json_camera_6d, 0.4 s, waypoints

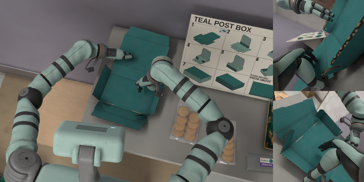R 56 5 1499, 31 52 80, -87 -19 46, 81, tips 13 -10 104, 17 88 104, 3 89 105. L -44 -139 1611, 45 10 89, -89 3 45, 25, tips 13 -13 90, 13 -65 92, 5 -36 62. Base. Camera 1413, 0 -43 -90
{"right": {"position": [0.056, 0.005, 1.499], "rotation": [-0.390, 0.835, -0.388, -0.867, -0.191, 0.461], "gripper": 0.081, "thumb": [0.013, -0.010, 0.104], "index": [0.017, 0.088, 0.104], "middle": [0.003, 0.089, 0.105]}, "left": {"position": [-0.044, -0.139, 1.611], "rotation": [-0.020, 0.995, -0.102, -0.892, 0.028, 0.451], "gripper": 0.025, "thumb": [0.013, -0.013, 0.090], "index": [0.013, -0.065, 0.092], "middle": [0.005, -0.036, 0.062]}, "base": [0.000, 0.000, 0.000]}

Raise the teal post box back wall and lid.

{"right": {"position": [0.057, 0.020, 1.527], "rotation": [-0.387, 0.834, -0.394, -0.865, -0.180, 0.468], "gripper": 0.081, "thumb": [0.013, -0.010, 0.103], "index": [0.017, 0.088, 0.104], "middle": [0.003, 0.088, 0.105]}, "left": {"position": [-0.044, -0.139, 1.612], "rotation": [-0.020, 0.994, -0.103, -0.893, 0.029, 0.450], "gripper": 0.025, "thumb": [0.013, -0.013, 0.090], "index": [0.013, -0.065, 0.091], "middle": [0.005, -0.036, 0.063]}, "base": [0.000, 0.000, 0.000]}
